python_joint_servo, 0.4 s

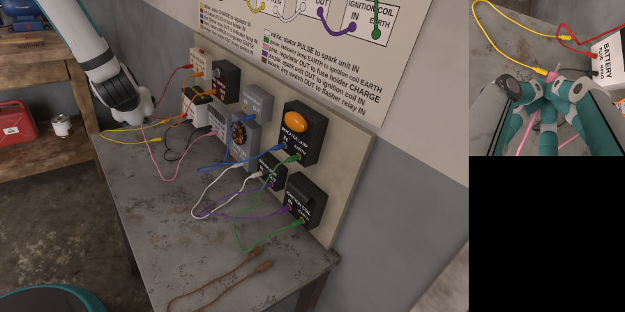R joints 26 35 124 83 49 -44, 553 -33 157, 46 60 -65, 63 -74 -23, 6, tips 0 -12 146, 8 -3 144, 8 9 146, -4 9 145, -9 -4 145. Torso joints 750. Base. Camera 216 -711 553, 59 55 -59, 71 -70 5
arm.servo_j([0.456, 0.610, 2.158, 1.446, 0.851, -0.765])
arm.gripper.move(0.006)
arm.move_thumb(0.000, -0.012, 0.146)
arm.move_index(0.008, -0.003, 0.144)
arm.move_middle(0.008, 0.009, 0.146)
arm.move_ring(-0.004, 0.009, 0.145)
arm.move_little(-0.009, -0.004, 0.145)
torso.move(0.750)
base.move(0.000, 0.000, 0.000)

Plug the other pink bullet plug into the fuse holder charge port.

arm.servo_j([0.325, 0.494, 2.194, 1.471, 0.642, -0.483])
arm.gripper.move(0.000)
arm.move_thumb(0.000, -0.004, 0.142)
arm.move_index(0.001, 0.000, 0.140)
arm.move_middle(0.000, 0.000, 0.139)
arm.move_ring(0.000, 0.000, 0.140)
arm.move_little(0.001, 0.000, 0.139)
